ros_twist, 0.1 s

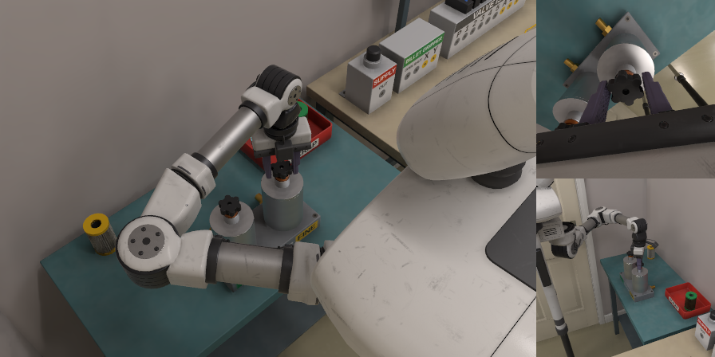R 590 -120 202, 0 0 -100, -57 -82 0, 45. Base. Camera 63 400 1091, 46 -42 -78, -71 -70 -4

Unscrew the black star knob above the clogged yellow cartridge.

twist: {linear: {x: 0.000, y: 0.000, z: 0.000}, angular: {x: 0.00, y: 0.00, z: 0.00}}
gripper: {position: 0.005}
cmd_vel: {linear: {x: 0.000, y: 0.000}, angular: {z: 0.00}}
